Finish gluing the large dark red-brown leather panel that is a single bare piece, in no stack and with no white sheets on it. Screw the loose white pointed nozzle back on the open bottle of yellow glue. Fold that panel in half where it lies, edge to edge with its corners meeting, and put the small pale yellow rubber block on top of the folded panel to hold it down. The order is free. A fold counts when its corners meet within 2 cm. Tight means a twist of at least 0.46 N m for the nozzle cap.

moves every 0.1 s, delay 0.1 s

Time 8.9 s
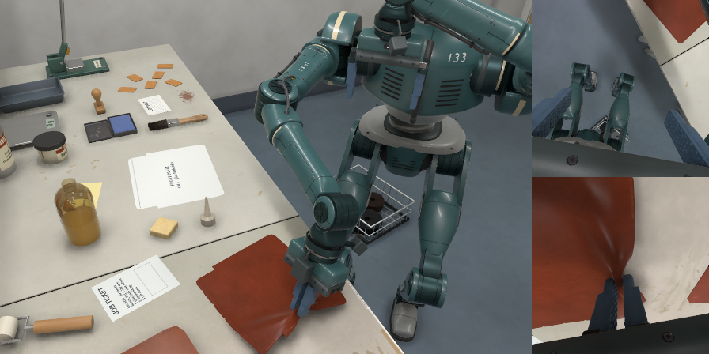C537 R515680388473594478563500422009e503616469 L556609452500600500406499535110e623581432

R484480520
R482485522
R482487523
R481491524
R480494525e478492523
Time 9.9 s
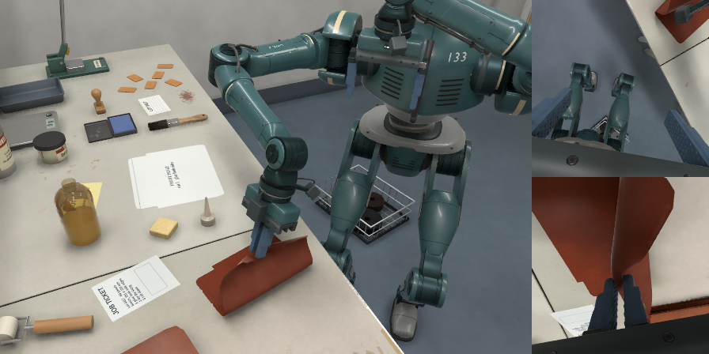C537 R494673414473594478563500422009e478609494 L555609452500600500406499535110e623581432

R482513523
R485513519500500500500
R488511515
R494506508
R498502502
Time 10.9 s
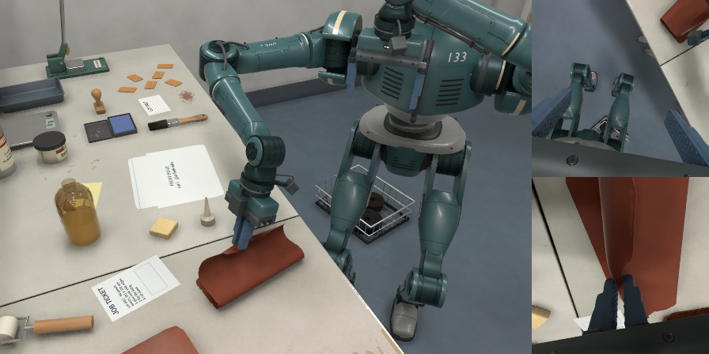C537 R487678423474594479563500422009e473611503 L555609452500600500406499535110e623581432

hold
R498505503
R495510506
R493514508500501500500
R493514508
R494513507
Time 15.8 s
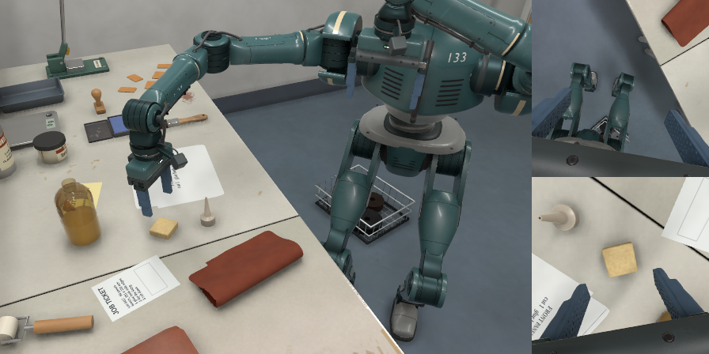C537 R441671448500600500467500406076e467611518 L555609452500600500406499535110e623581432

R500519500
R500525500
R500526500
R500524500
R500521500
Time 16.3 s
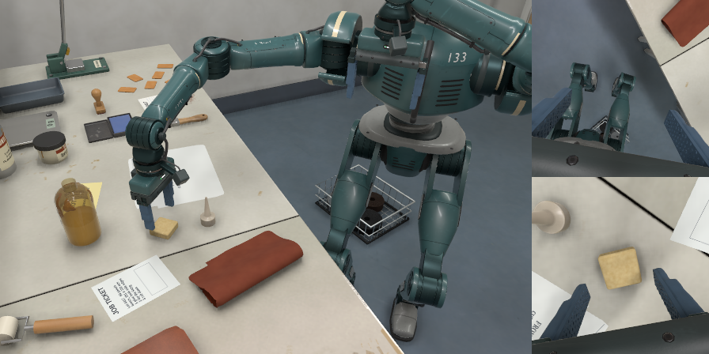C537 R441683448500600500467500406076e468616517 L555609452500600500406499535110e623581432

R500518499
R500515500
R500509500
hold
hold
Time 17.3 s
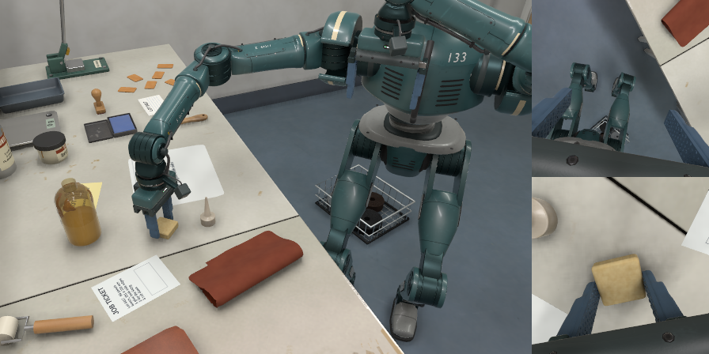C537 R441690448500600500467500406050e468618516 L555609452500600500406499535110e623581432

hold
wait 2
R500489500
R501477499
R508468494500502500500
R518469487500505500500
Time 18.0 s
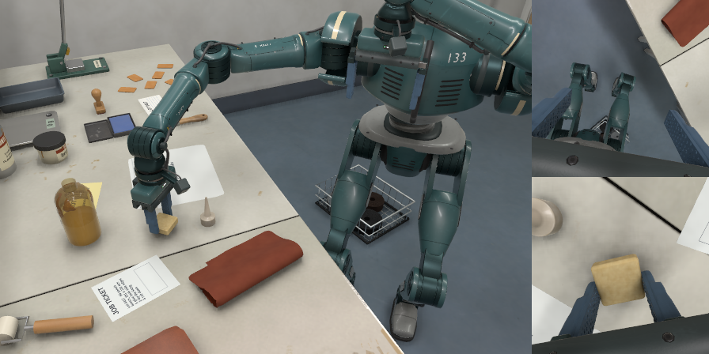C537 R441683447500600500466500406049e468615517 L555609452500600500406500535110e623581432

R528481478500509499500e504488487
R536494471501512499500e506494477
R539500469501513500500e508497476
R540501469500513500500e509498475
R540500469500514499500
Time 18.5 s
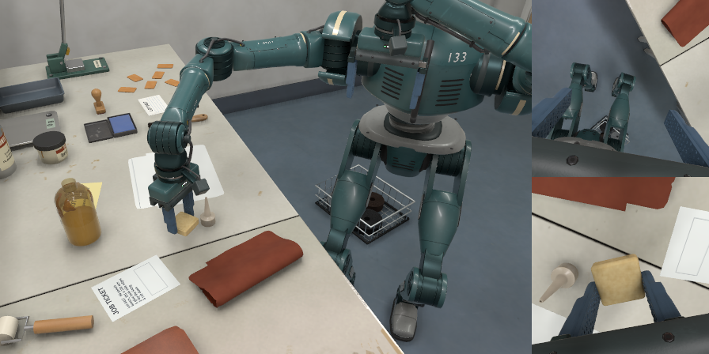C537 R459676434500600500448500415049e471612506 L555609452500600500406500535110e623581432

R540500469500514499500
R539501470500513500500
R539501469500512500500
R536501471500512499500
R532502475500511499500
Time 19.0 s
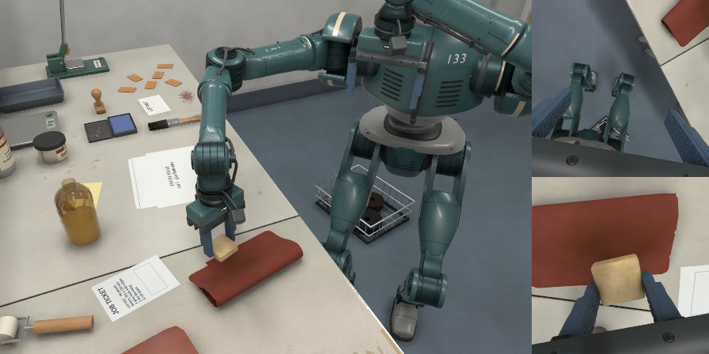C537 R481676417500600500428500430049e480612490 L555609452500600500406500535110e623581432

R521508483500507500500
R510513492500503500500
R503509498
R501503500
R500500500
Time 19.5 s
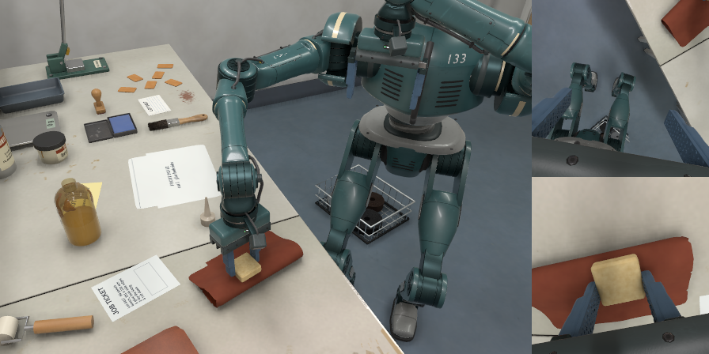C537 R489680410500600500422501437049e484614485 L555609452500600500406500535110e623581432

hold
R500501500
R500506500
R500511500500501501500
R500514500
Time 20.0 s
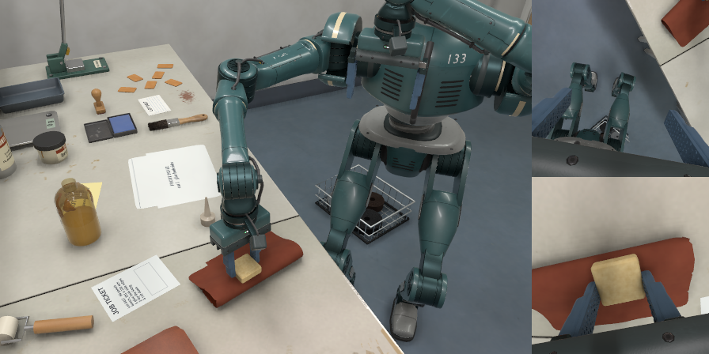C537 R489682411500600500422500437049e484616485 L555609452500600500406499535110e623581432

R501513499
R502508498
R503502495500499500500
R504500494
R504500494500499500500
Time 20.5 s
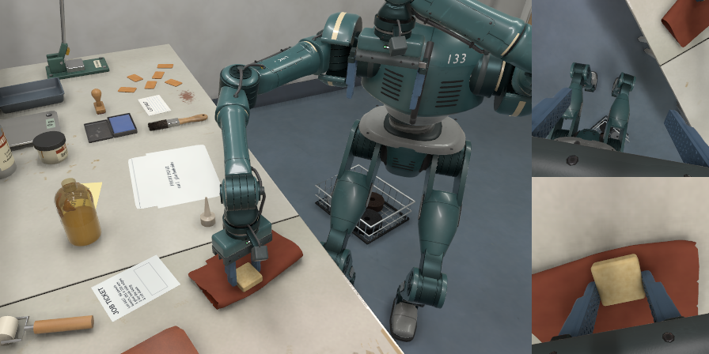C537 R490687409500600500422500437049e486618483 L555609452500600500406499535110e623581432

R504500494
R504499495
R503492497
R501485499
R500483500
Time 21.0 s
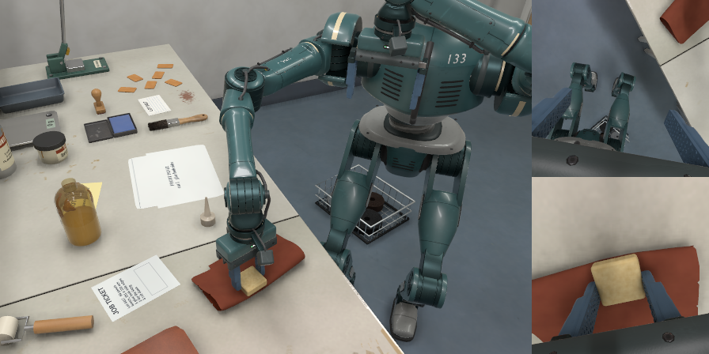C537 R492684407500600500423500437049e488616481 L555609452500600500406500535110e623581432

R500485500
R500491500500499500500
hold
hold
hold
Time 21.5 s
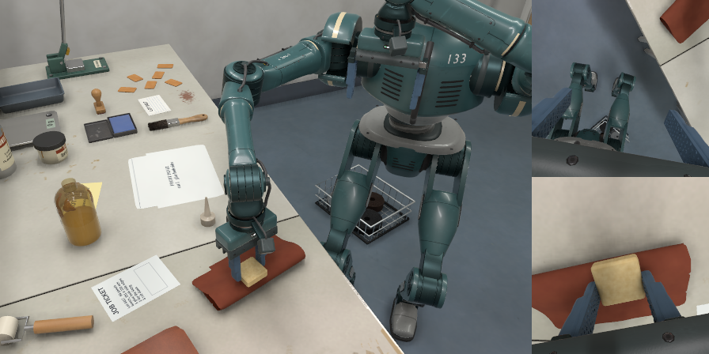C537 R492679407500600500423500436049e488614481 L555609452500600500406499535110e623581432

hold
R497501511500501500500
R496502523
R495503528500501499500
R495507526
R497514516500501500500
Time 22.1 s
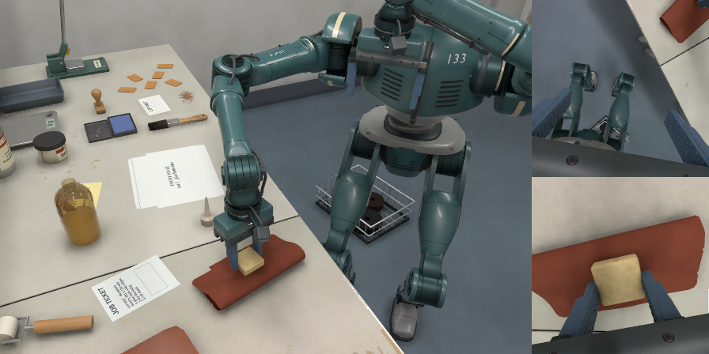C537 R490681417500600500422500437049e479614491 L555609452500600500406499535110e623581432

R499518506
R500516501
R500512500
R500507500
hold
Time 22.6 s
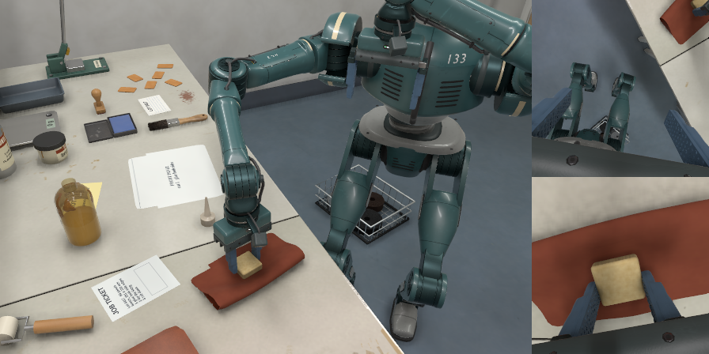C537 R490689419500600500422500438049e479617492 L555609452500600500406499535110e623581432

hold
hold
R500500500500500500519
hold
hold
hold
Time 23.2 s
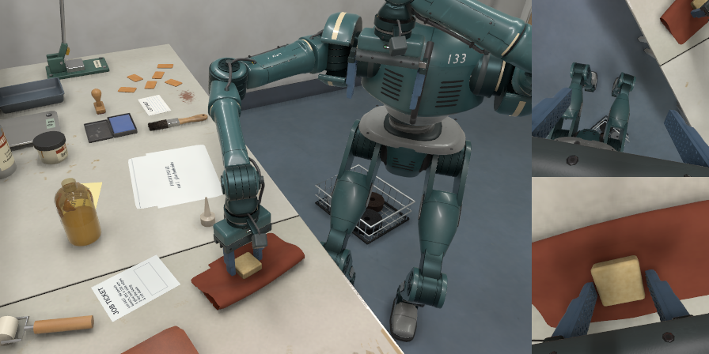C537 R490689419500600500422500438068e479617492 L555609452500600500406499535110e623581432

hold
hold
R500494500
R500484500
R498474503499500499494e496485506
R495466509498500498500
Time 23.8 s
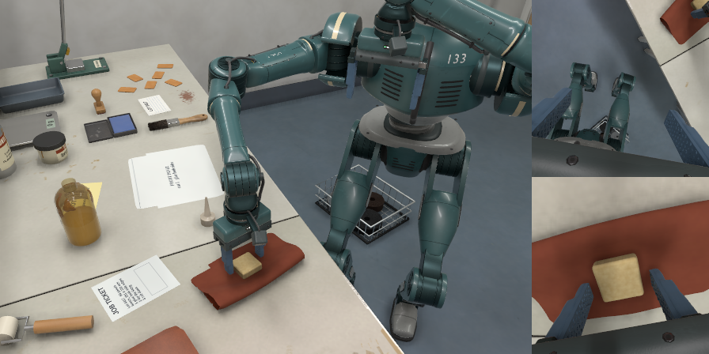C537 R490685419500600500422500438068e479616493 L555609452500600500406499535110e623581432

R488469519494501496500
R481481529490501493500
R477489535488501491500
R476492536488501491500
R476492536488501491500
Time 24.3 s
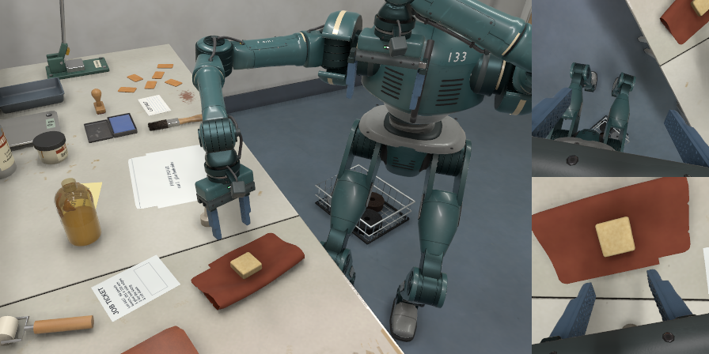C537 R480672433512598483421499439062e467612521 L555609452500600500406499535110e623581432

R477492536488502491500
R477492536488502491500
R477492535489501491500
R480493530491500493500
R485495522493501495500
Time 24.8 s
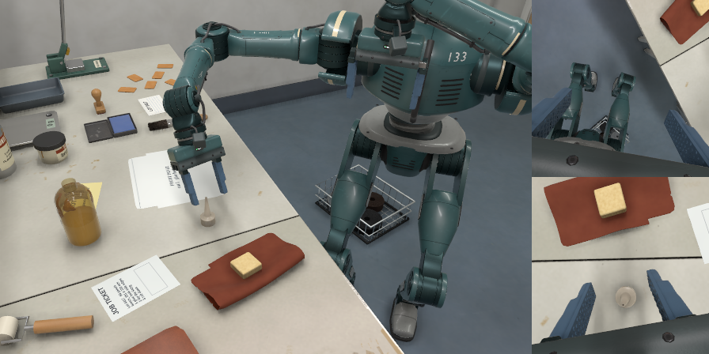C537 R468668452527588462419500441062e467615549 L555609452500600500406499535110e623581432

R491497513495501496500
hold
R500500501
hold
hold
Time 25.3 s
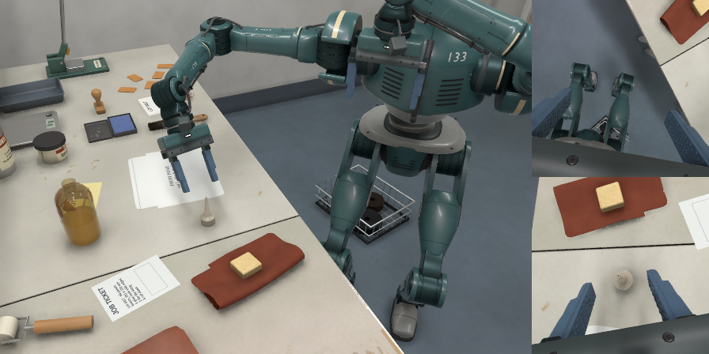C537 R464667457531585457419500441062e468615554 L555609452500600500406499535110e623581432

R502511498500500500496
R504522495
R505529494
R506531494
R504528496
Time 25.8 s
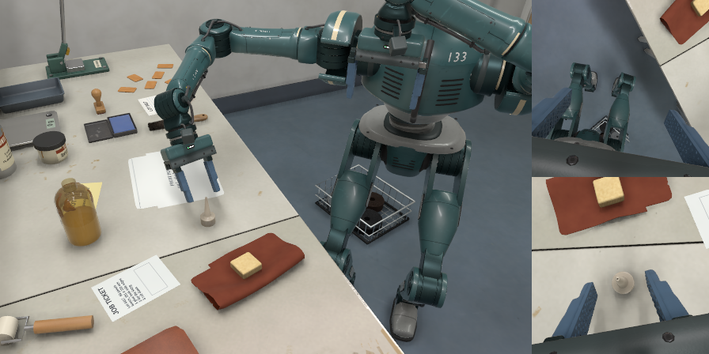C537 R466677455531585457419500441058e467616551 L555609452500600500406499535110e623581432

R502524498
R501521500
R500517500
R500510500
hold
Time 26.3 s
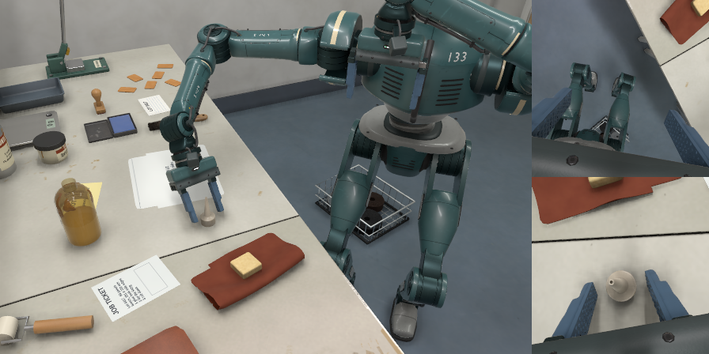C537 R467688454532584457419500441058e467618548 L555609452500600500406499535110e623581432

R500500500
R500500500501500500462
hold
hold
hold
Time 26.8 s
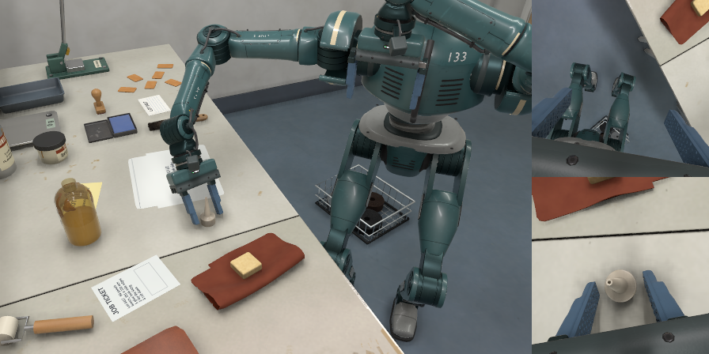C537 R468689454532585458419501441044e466618548 L555609452500600500406499535110e623581432

hold
hold
hold
hold
R500488500
R497476500500502500500
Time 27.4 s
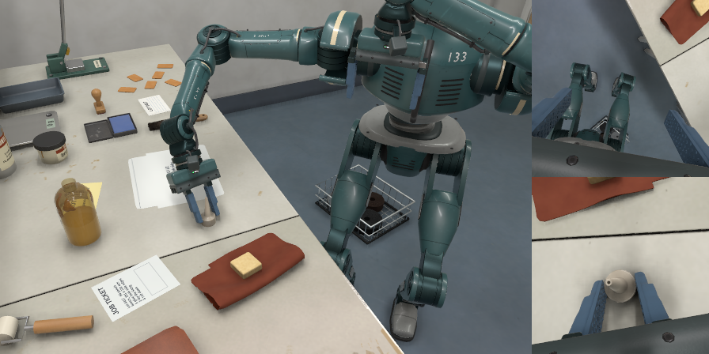C537 R467687454532585457419501441035e467618549 L555609452500600500406500535110e623581432

R486470499502509501500
R474469498504517501500
R465471498505524501500
R460473498505528501500
R458473497504529501500
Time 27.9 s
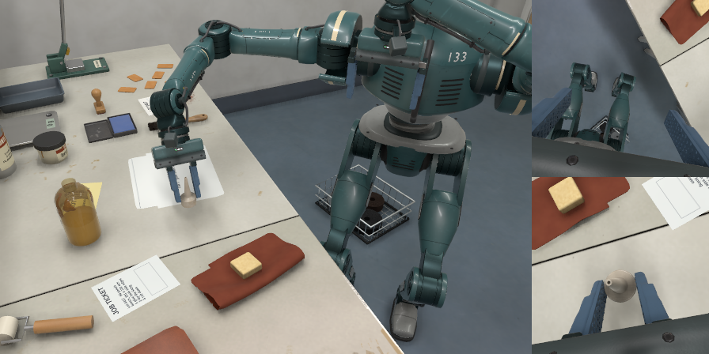C537 R452671453514588455404502473035e467615550 L555609452500600500406499535110e623581432

R457473497503529501500
R457473498501530501500
R458473498499530502500e499492492 Le500501500
R457473498498530502500
R457473497496529502500
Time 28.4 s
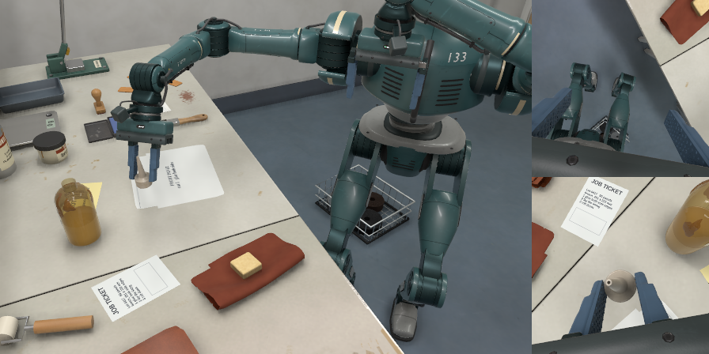C537 R428655452485588456405499530035e466612546 L556609452500600500406500535110e623581432

R459476498495528502500
R460479498495525502500
R463486498497515501500
R466494498499505501500
R471500498
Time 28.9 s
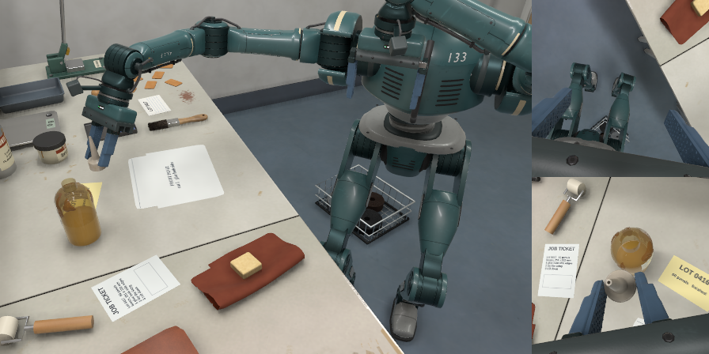C537 R407645450468585458421500561035e466610536 L555609452500600500406499535110e623581432

R478502498500500501500
R488501499
hold
hold
hold
R496501493
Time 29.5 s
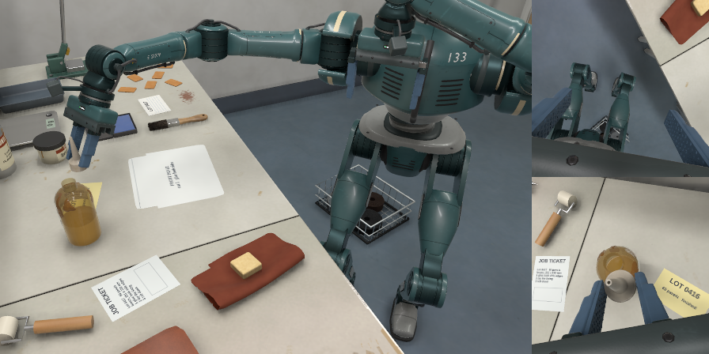C537 R401646450467585458421500561035e466610531 L555609452500600500406499535110e623581432

R492502485
R491503482
R492503484
R494504489
R497506495
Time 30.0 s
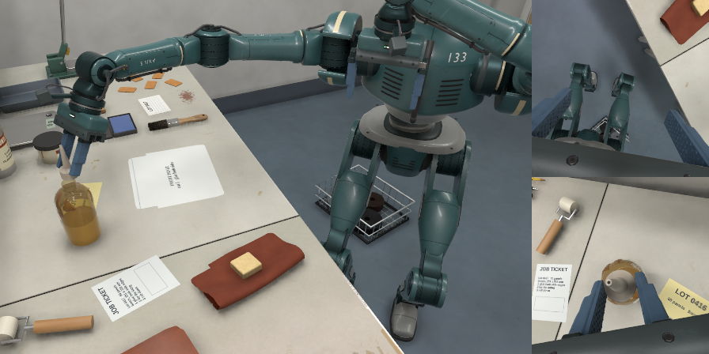C537 R397647442468585458421500561035e468609518 L555609452500600500406499535110e623581432

R499507499
R500506500
R500506500
R500506500
R500504501
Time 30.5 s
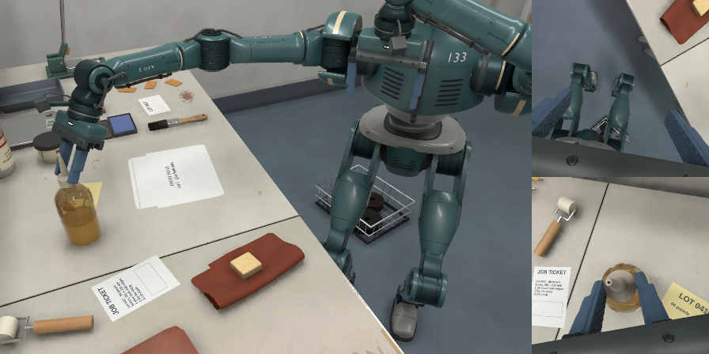C537 R397651441467585458421500561035e468611518 L555609452500600500406499535110e623581432

hold
R500500500
hold
L500500500500498500460
R500503500 L499500499500490500460e505489504
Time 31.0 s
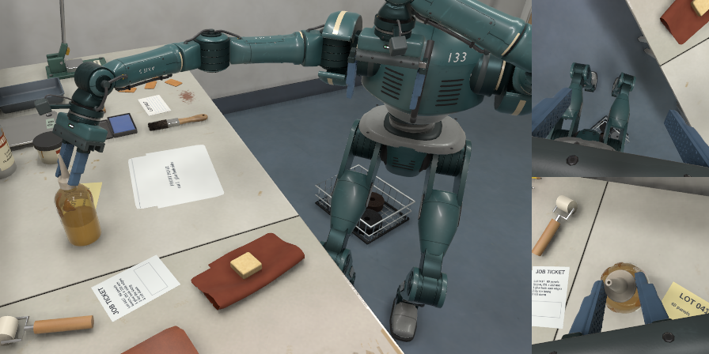C537 R397651441468585458421500561035e467611518 L555609452500600500406499535110e623581432

R500506500500500500540 L498500498500480500460e510477509
R500505500 L497499497500469500463e510472513
R500503501499500500540 L496499497500460500500
R501502503494496503540 L496500497500456500500
R502504505489491507540 L496500496500456500500e502489508
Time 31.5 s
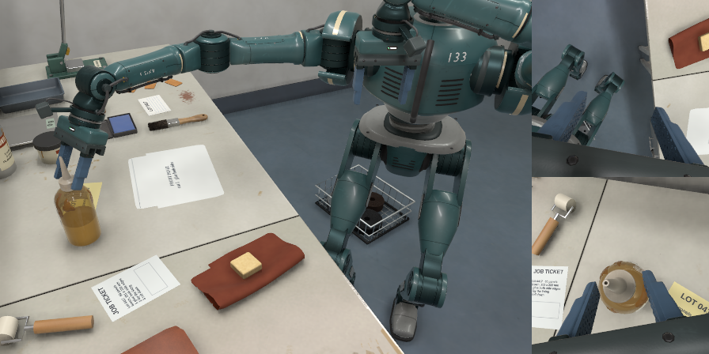C537 R397653442467584456420500560061e467612523 L554609451500600500402500481068e626570437

R503507506484488510540 L496499497500455501500e502488509
R504508506480486513536 L496500497500456500500e501489509
R502511504480488512500 L497500497500463500500
R499515500483492508500 L497500497500470500500
R498518498485495506500 L498500497500472500500
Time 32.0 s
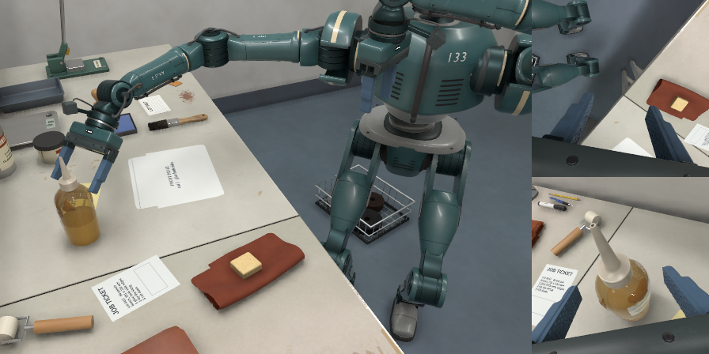C537 R399659444467558426409501541106e466619542 L552609449500600501444500417062e626565441

R497518498485496507500 L497500497500472500500
R497517497486496507500 L497499498500472500500
R497517496487496506500 L497500498500472500500
R497518495488496506485 L497500498500468500500
R496518494492498504500 L497500497500461500500e499491510
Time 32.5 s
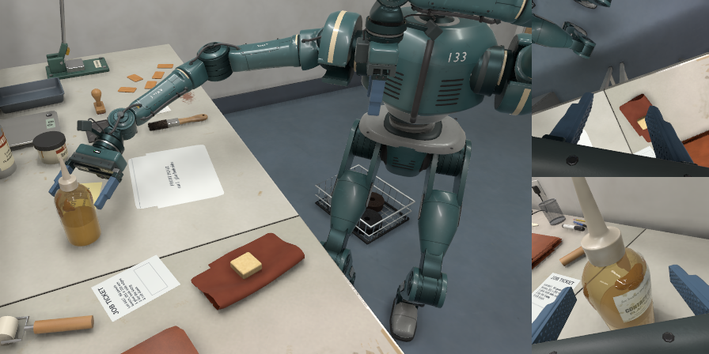C537 R398669442470533410405501532109e468633540 L551609448500600501496501400062e625562444

R496518492496499502500 L496500496500457500500
R497515490 L496500496500456500500
R498511492499500500465 L496500496500455500500
R499505496 L496499496500454500500e497491514
L496499497500455500500e497491514
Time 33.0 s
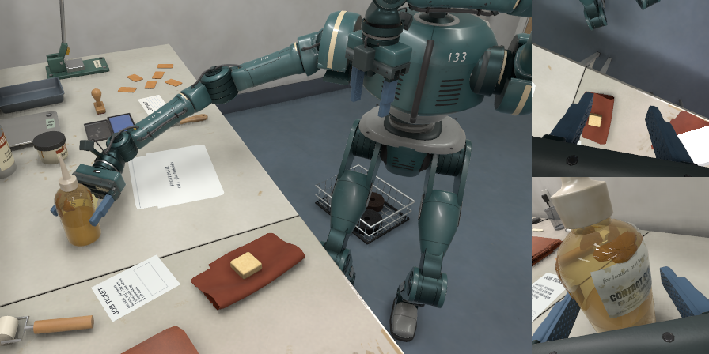C537 R396677438470526408405501531082e470640532 L548609446500600501572501430062e623557451

R500500500 L496500497500458500500e496493512
L497500497500464500500
L498500498500473500500
L498500499500483500500
L499500499500493500500
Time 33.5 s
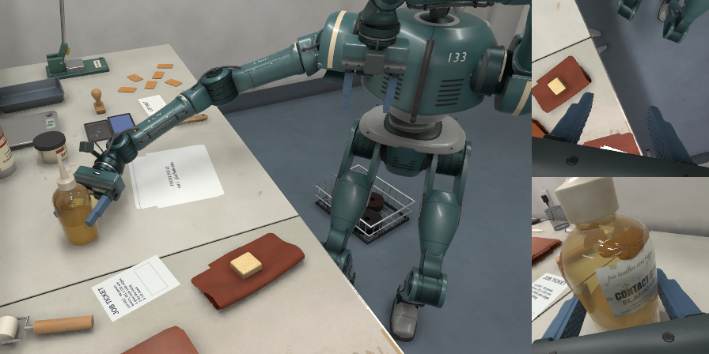C537 R396677438470526408405501531073e470640532 L547609444500600501599500487062e622555455

hold
hold
R500489500 L497502497500493501500
R501477500 L492504492499483502500
R504469499500499501500 L488506489499475503500
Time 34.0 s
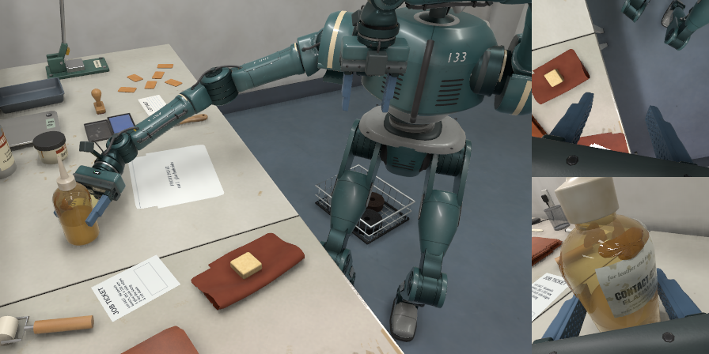C537 R396674438470526408405500531073e469637534 L545609443499600500600501501062e620555456

R511468497500497501500 L485507487499470504500
R526472494501494501500 L484508484499467505500
R540476491501491502500 L484508484499466505500e490508497
R548481489501488502500 L484507485500465506500e491511492
R551485488502487502500 L483508485501466506500e491513491
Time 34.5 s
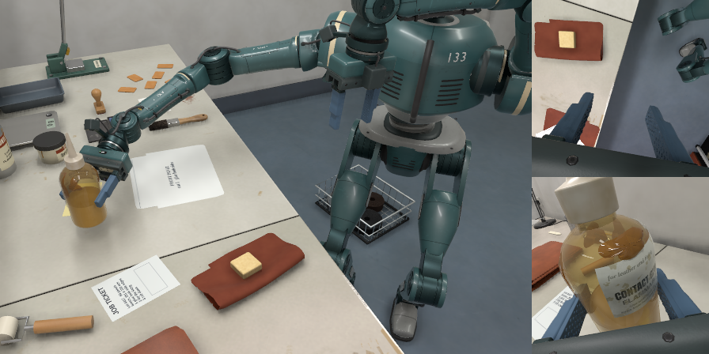C537 R410659435479527406402497521073e467627545 L537614435492600496581509558062e614559455

R553490488502488503500 L483508484501466506500e490513493
R554494489501488503500 L484508484502466506500
R554498489500488502500 L484507485502467507500
R554499488500488502500 L485506486502469507500
R554499488501488503500 L488506489502475505500e492510496
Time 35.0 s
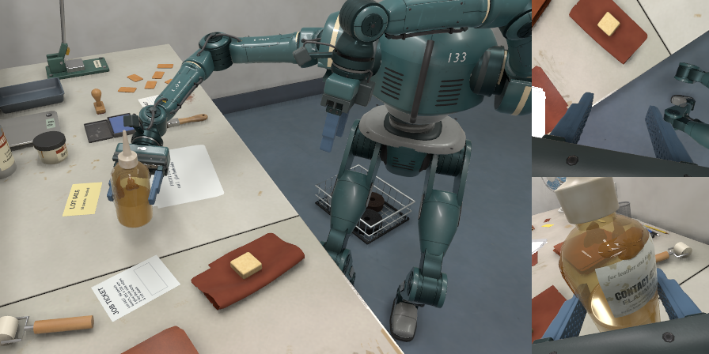C537 R439656429499529404400493498073e467623550 L528618426484598491528513595062e608565454

R554500488501488503500 L492504492502483504500
R554500489500488502500 L496502496501491502500
R554499489499488502500e498500492
R553499489499488502500
R554499489499488502500
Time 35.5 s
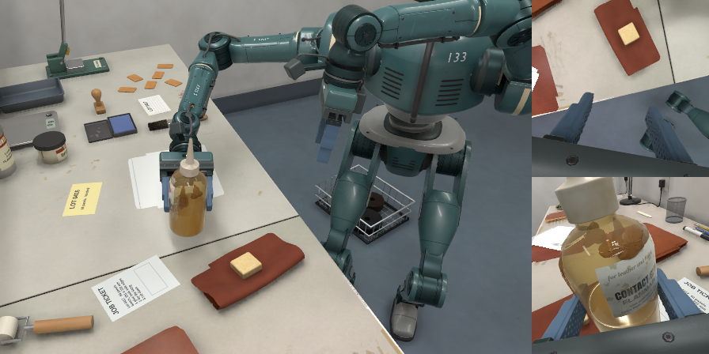C537 R469656423520529406404487476073e467623548 L525620423482598490506512599062e606567453

R555501490499488502500
R554501490499488502500
R553505489499488502500
R552510489499488502500
R550514491498489502500
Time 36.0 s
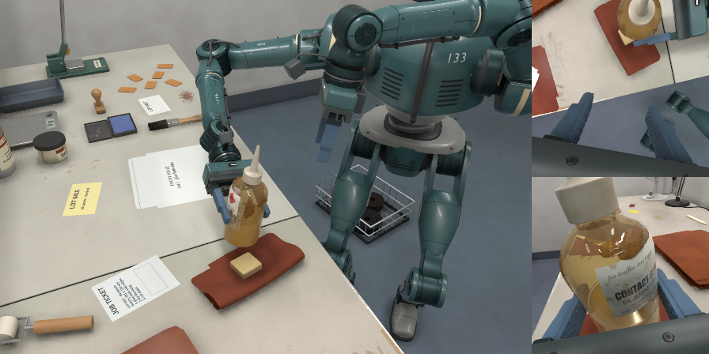C537 R499658418539529413412483455073e466627538 L525619423482598490506512599062e606567453

R546516492498489502500
R536514494498491501500
R524509495499494501500
R513504498
R504501500
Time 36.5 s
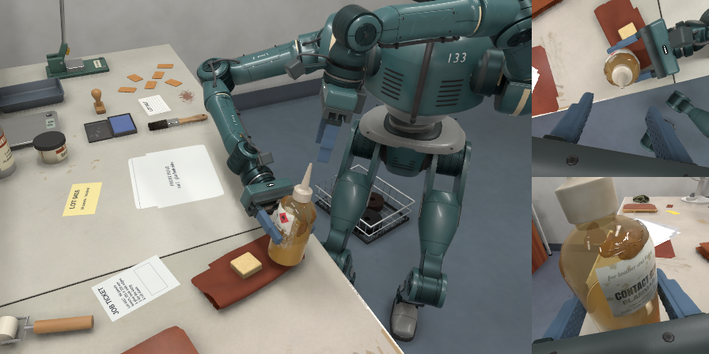C537 R519665415552528419421479442073e468634530 L525619423482598490506512599062e606567453

hold
hold
hold
L497512499
L493524498500500500493
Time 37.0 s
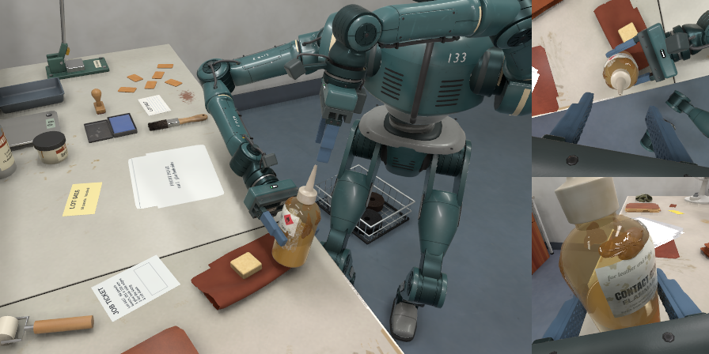C537 R520665415552528419421479442073e468634530 L525620423482598490506512599062e606568453

L491532497
L492534496
L493532496e495517490
L494527497e496515491
L496523497e496512494
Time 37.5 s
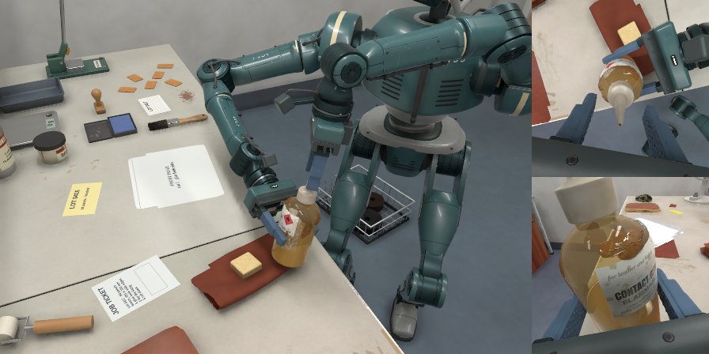C537 R519665415552528419421479442073e468634530 L521637422482598490506511599055e602576448

L497520498
L498512499
hold
hold
L500499500500500500465
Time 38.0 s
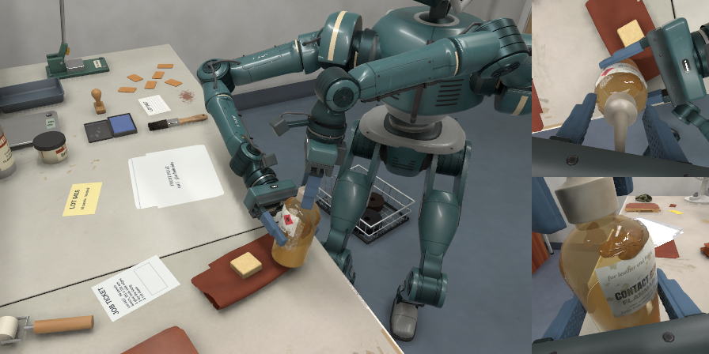C537 R519665415552528419421479442073e468634530 L519644421482598490506512599055e601579448

hold
hold
hold
hold
hold
